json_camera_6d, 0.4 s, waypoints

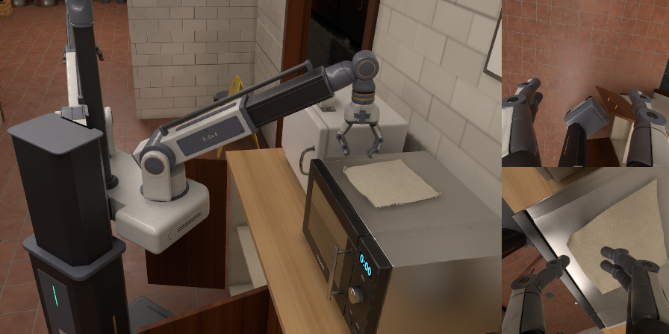R 302 -45 1346, 4 88 48, 98 4 -17, 45, tips 0 -32 145, 12 30 146, -12 30 146. L -718 -464 2069, -9 75 66, 96 -11 26, 126, tips 0 74 145, 12 -73 147, -12 -73 146. Camera 1896, 4 -86 -50
{"right": {"position": [0.302, -0.045, 1.346], "rotation": [0.169, -0.477, 0.863, 0.985, 0.044, -0.168], "gripper": 0.045, "thumb": [0.000, -0.032, 0.145], "index": [0.012, 0.030, 0.146], "middle": [-0.012, 0.030, 0.146]}, "left": {"position": [-0.718, -0.464, 2.069], "rotation": [-0.269, -0.658, 0.704, 0.959, -0.111, 0.262], "gripper": 0.126, "thumb": [0.000, 0.074, 0.145], "index": [0.012, -0.073, 0.147], "middle": [-0.012, -0.073, 0.146]}}

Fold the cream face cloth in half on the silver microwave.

{"right": {"position": [0.314, -0.022, 1.347], "rotation": [0.447, -0.435, 0.782, 0.894, 0.231, -0.383], "gripper": 0.046, "thumb": [0.000, -0.032, 0.145], "index": [0.012, 0.030, 0.146], "middle": [-0.012, 0.030, 0.146]}, "left": {"position": [-0.718, -0.464, 2.069], "rotation": [-0.269, -0.658, 0.704, 0.959, -0.111, 0.262], "gripper": 0.126, "thumb": [0.000, 0.074, 0.145], "index": [0.012, -0.073, 0.147], "middle": [-0.012, -0.073, 0.146]}}
